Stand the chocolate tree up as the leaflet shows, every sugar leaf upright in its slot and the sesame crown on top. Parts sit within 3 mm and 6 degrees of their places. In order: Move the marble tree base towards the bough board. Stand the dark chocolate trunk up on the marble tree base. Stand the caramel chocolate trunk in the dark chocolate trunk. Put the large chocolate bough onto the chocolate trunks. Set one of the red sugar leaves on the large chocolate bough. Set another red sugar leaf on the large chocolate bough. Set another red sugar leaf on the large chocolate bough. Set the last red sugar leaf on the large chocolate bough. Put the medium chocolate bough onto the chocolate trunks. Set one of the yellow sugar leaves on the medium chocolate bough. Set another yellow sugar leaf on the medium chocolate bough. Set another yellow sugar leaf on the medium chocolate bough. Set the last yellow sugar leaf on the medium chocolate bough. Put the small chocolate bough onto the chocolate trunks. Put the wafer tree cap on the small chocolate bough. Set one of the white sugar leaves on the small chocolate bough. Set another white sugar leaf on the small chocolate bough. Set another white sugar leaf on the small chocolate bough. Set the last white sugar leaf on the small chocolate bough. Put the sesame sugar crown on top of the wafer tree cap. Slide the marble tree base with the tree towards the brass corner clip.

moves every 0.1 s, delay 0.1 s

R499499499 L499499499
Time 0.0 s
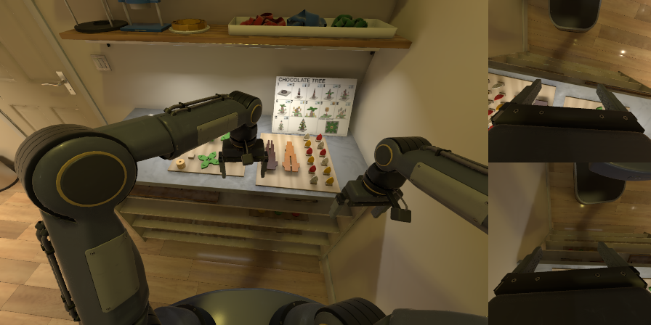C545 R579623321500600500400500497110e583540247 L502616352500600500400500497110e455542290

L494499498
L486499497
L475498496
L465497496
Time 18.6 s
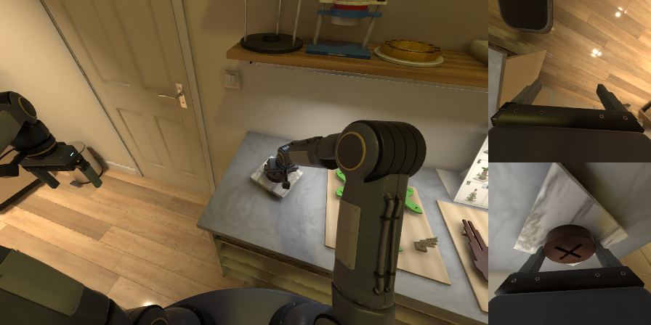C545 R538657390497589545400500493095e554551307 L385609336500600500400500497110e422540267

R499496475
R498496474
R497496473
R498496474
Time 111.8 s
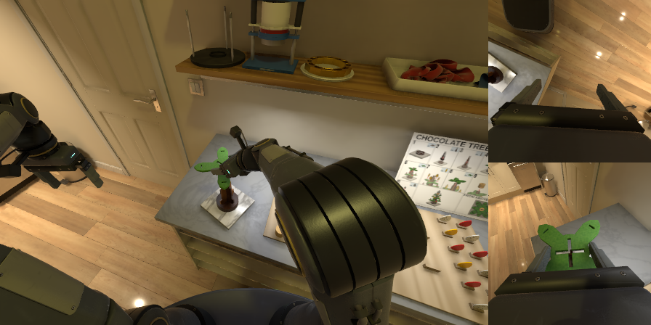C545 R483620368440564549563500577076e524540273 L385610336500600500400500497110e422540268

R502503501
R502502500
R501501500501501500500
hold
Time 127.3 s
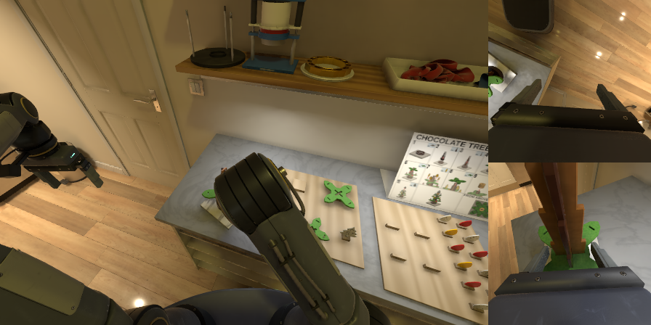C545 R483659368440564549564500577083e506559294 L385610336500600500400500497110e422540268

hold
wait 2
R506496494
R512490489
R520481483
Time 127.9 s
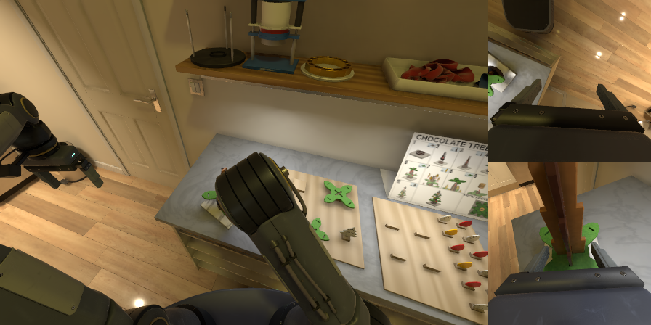C545 R485657366441564549564500577083e508557293 L385610336500600500400500497110e423540268

R526476478499499499500
R534479476496498495500e529474480
R539486476493497491500
R543489476491496488500e528479481
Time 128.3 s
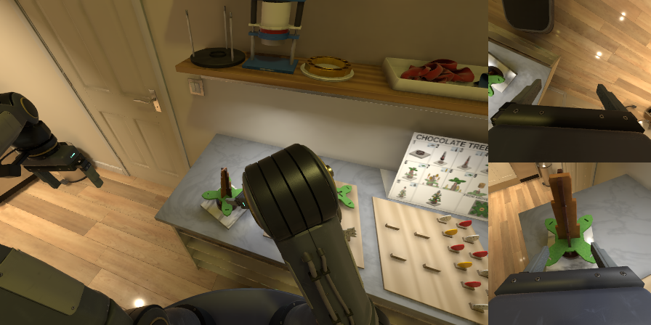C545 R496650358443568546563500578083e516548287 L385610336500600500400500497110e422540268

R544491477491495487500
R545495478491495487500e512490485
R546498479491496487500
R548500481492497486500
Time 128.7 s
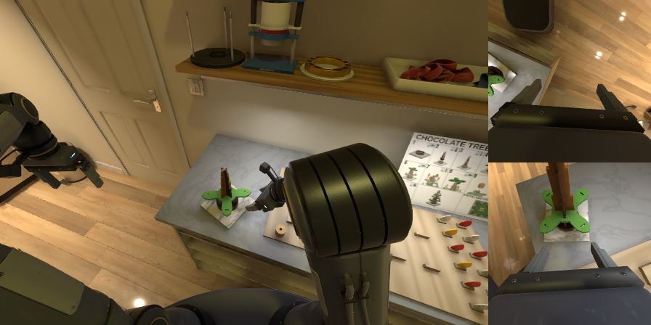C545 R517647348455584531556499583083e526541278 L385610336500600500400500497110e422540269

R549501483493497486493e494501496
R549502483492497486500
R549503483492497486500
R549503482493497486504
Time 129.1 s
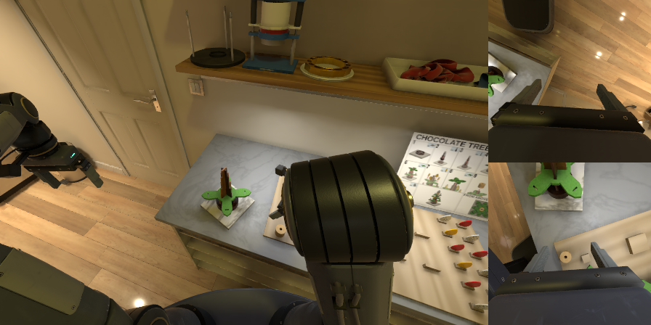C545 R537648341472594520553497585076e525541278 L385610336500600500400500497110e422540268

R548503481493497486493
R549502481492497485500
R548502483493497486500e488509513
R550501484493497486500
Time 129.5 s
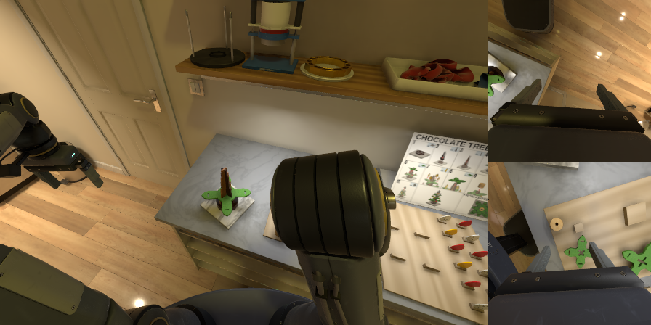C545 R557649334490599510548496588069e522543281 L385610336500600500400500497110e422540269

R550501484492497486493
R550501484492497485500
R548502484493497486493
R549502483493497486500
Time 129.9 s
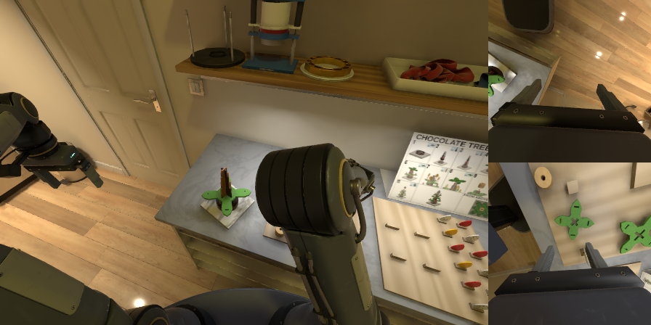C545 R577649327510599499543496590055e520547288 L385610336500600500400500497110e422540268

R550501483493497486493
R549500483493497486500
R549498483493497486493
R548498483493497486500
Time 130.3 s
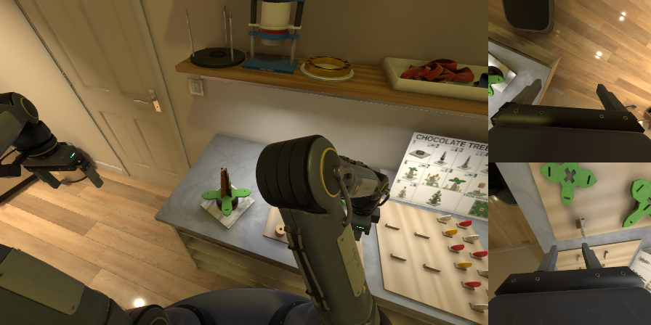C545 R598650320530595490539498592041e522551298 L385610336500600500400500497110e422540268

R548499482493497486493
R548500483493497487500
R546500483494497487493
R534500488496498490500
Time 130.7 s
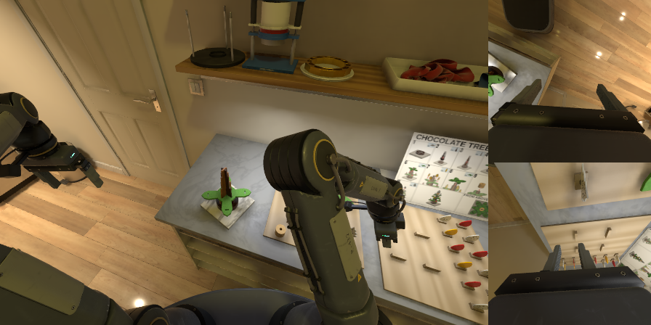C545 R618650313548586482534500594027e526557308 L385610336500600500400500497110e422540268

R521500491497499493495
R511500495
hold
hold
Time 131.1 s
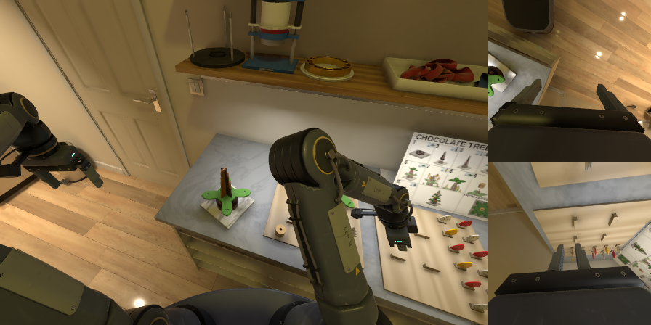C545 R624650311553582481533500594022e528559311 L385610336500600500400500497110e422540268

hold
hold
hold
R499500499
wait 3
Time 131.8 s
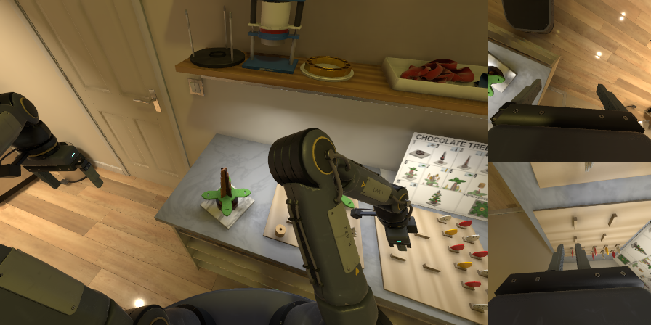C545 R624650311553582481533500594022e528559311 L385610336500600500400500497110e422540268

B499497500
B496489500
B491477500
R504501499500500500500 B486465499
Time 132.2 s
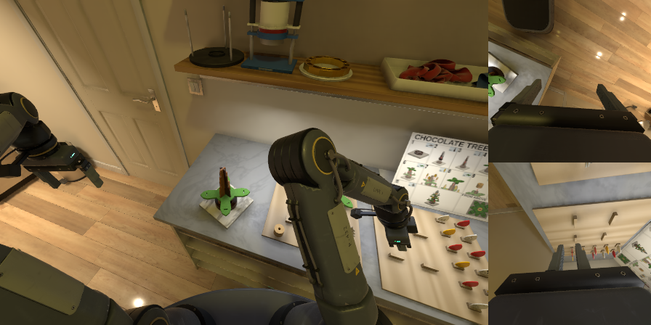C545 R624649311554582481534500594022e529559311 L385610336500600500400500497110e424540268

B482454499
B479447499
R500500499 B477442499
B477440499
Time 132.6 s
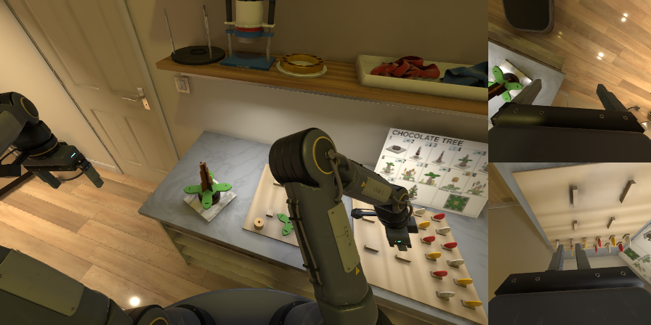C545 R624650311554582481533500594022e525559313 L385610336500600500400500497110e419540269

B477440499
B478444499
B480449499
B484458499
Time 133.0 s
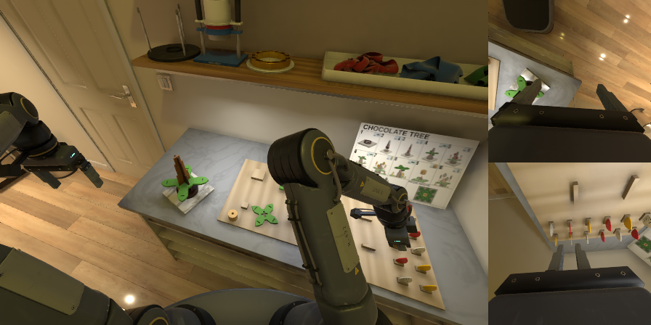C545 R623650312554582481533500594022e527559312 L385610336500600500400500497110e421540269

B488469500
B493481500
hold
hold
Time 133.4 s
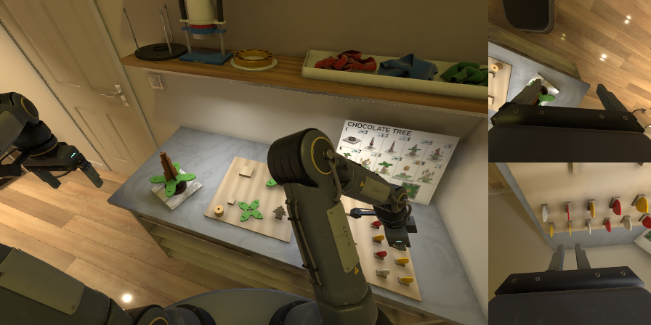C545 R623650312553582481533501594022e526559312 L384610337499600500400499497110e421540269

hold
hold
R502500498
hold
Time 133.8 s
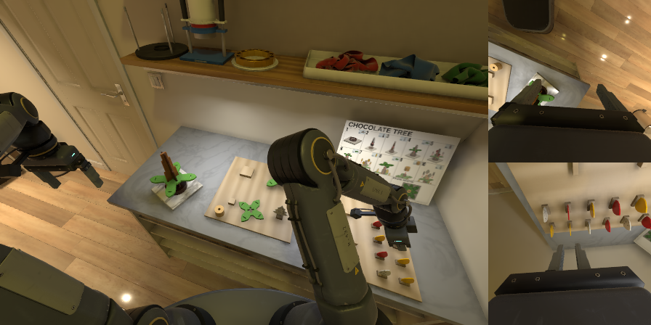C545 R623650312554582481533500594022e527559312 L385610336500600500400500497110e422540268

hold
R500504500
R501510500
R501517500
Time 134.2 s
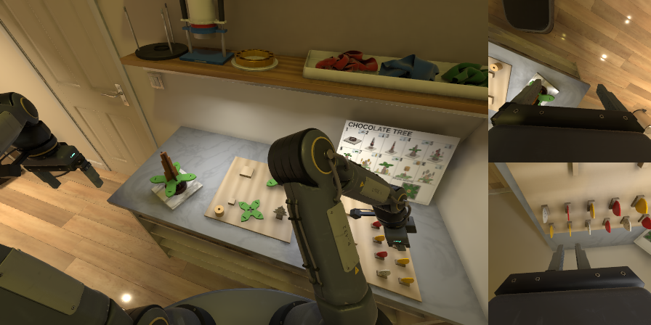C545 R624652312554582480533500594022e528560313 L385610336500600500400500497110e422540268

R500523501
R500525501
R500524500
R501518500
